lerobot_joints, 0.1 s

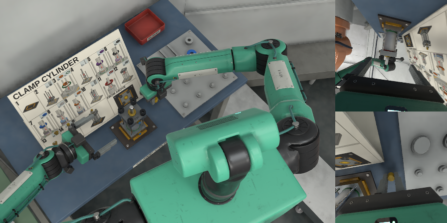R joints 61 30 -89 96 -117 79 56, 541 -103 20, 0 0 -100, 21 -98 0, 19. L joints 44 64 -84 114 -5 21 55, 463 134 138, 26 -94 -21, 96 26 0, 110. Torso joints 763. Base. Camera -90 230 1436, 36 -22 -91, -46 -89 4
{"right_j1.pos": 61.1, "right_j2.pos": 30.1, "right_j3.pos": -88.6, "right_j4.pos": 95.6, "right_j5.pos": -116.7, "right_j6.pos": 79.3, "right_j7.pos": 55.8, "right_grip.pos": 17, "left_j1.pos": 43.8, "left_j2.pos": 63.8, "left_j3.pos": -83.9, "left_j4.pos": 113.9, "left_j5.pos": -5.2, "left_j6.pos": 20.9, "left_j7.pos": 54.8, "left_grip.pos": 100, "t1.pos": 762.9, "forward.pos": 0.0, "left.pos": 0.0, "turn_left.pos": 0.0}

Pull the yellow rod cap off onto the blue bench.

{"right_j1.pos": 61.2, "right_j2.pos": 30.0, "right_j3.pos": -88.5, "right_j4.pos": 94.8, "right_j5.pos": -116.4, "right_j6.pos": 79.2, "right_j7.pos": 55.1, "right_grip.pos": 10, "left_j1.pos": 43.8, "left_j2.pos": 63.8, "left_j3.pos": -83.9, "left_j4.pos": 113.9, "left_j5.pos": -5.2, "left_j6.pos": 20.9, "left_j7.pos": 54.8, "left_grip.pos": 100, "t1.pos": 762.9, "forward.pos": 0.0, "left.pos": 0.2, "turn_left.pos": 0.0}
